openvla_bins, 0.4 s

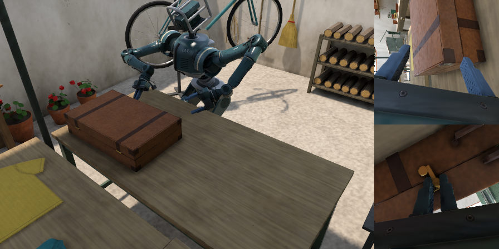R -317 -151 1863, -36 91 -22, 74 13 -66, 11. L 16 -102 1628, -92 36 15, 38 75 53, 80. Base. Camera 1013, -2 -83 -56

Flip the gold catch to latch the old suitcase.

126 126 130 124 132 124 22 128 128 128 128 128 128 184 128 128 128
